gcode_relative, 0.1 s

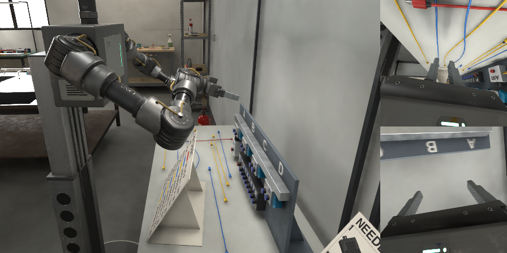R 577 35 432, 85 40 -36, -42 91 0, 110. L 348 439 95, 8 -67 -74, 99 -2 12, 24. Base. Camera 471 -1100 731, -4 93 -37, 100 4 0

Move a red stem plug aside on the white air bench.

T2 G91 G1 X-4.1 Y6.0 Z-2.3 A1.0 B0.2 C-3.7 S23.6
